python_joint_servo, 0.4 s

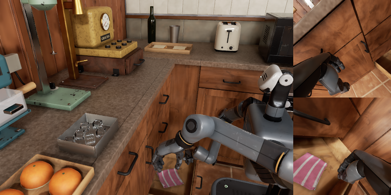R joints 22 50 -77 119 6 -109 143, 389 -216 288, 5 -8 -100, 41 -90 10, 0, tips 16 41 124, 24 54 125, 6 53 124, -13 51 121. L joints 54 131 -28 142 112 -61 44, 428 291 725, -8 0 -100, -100 0 8, 42, tips 17 -17 123, 26 -76 125, 6 -76 125, -15 -76 121. Torso joints 202. Camera 328 882 1301, 27 -85 -44, -96 -29 -1
right.servo_j([0.386, 0.874, -1.340, 2.080, 0.112, -1.901, 2.487])
right.gripper.move(0.000)
right.move_thumb(0.016, 0.041, 0.124)
right.move_index(0.024, 0.054, 0.125)
right.move_middle(0.006, 0.053, 0.124)
right.move_ring(-0.013, 0.051, 0.121)
left.servo_j([0.944, 2.278, -0.489, 2.472, 1.960, -1.058, 0.773])
left.gripper.move(0.042)
left.move_thumb(0.017, -0.017, 0.123)
left.move_index(0.026, -0.076, 0.125)
left.move_middle(0.006, -0.076, 0.125)
left.move_ring(-0.015, -0.076, 0.121)
torso.move(0.202)

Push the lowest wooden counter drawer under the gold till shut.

right.servo_j([0.248, 0.878, -1.482, 2.186, -0.285, -2.013, 2.380])
right.move_thumb(0.019, 0.058, 0.117)
right.move_index(0.023, 0.042, 0.120)
right.move_middle(0.006, 0.047, 0.122)
left.servo_j([0.946, 2.278, -0.487, 2.470, 1.964, -1.061, 0.772])
left.move_middle(0.006, -0.076, 0.124)
torso.move(0.201)
